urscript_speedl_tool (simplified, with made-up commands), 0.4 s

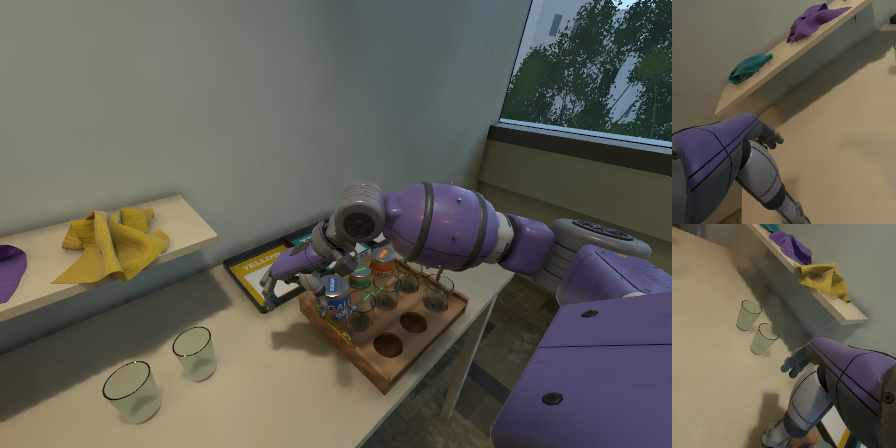R -70 369 357, 0 100 0, -97 0 25, 79, tips 15 0 124, 24 94 126, 6 94 125, -10 40 66. L -534 318 -172, 0 100 0, 66 0 -75, 96, tips 15 12 123, 21 -106 124, 4 -106 125, -13 -107 122. Base. Head -41 29. Camera 1321, 0 49 87, 100 0 0

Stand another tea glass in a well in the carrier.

right: speedl(in_tool([0.080, 0.182, 0.026, -0.01, 0.00, 0.16]), a=5)
right: rq_move(39)
right: set_thumb([0.000, -0.003, 0.000])
right: set_index([0.000, 0.000, 0.000])
right: set_middle([0.000, 0.003, 0.000])
right: set_ring([0.000, 0.000, 0.000])
left: speedl(in_tool([0.000, 0.000, 0.000, 0.00, 0.00, 0.00]), a=5)
left: rq_move(0)
left: set_thumb([0.000, 0.000, 0.000])
left: set_index([0.000, 0.000, 0.000])
left: set_middle([0.000, 0.000, 0.000])
left: set_ring([0.000, 0.000, 0.000])
set_base([0.000, 0.000, 0.000])
set_head([0.00, 0.00])
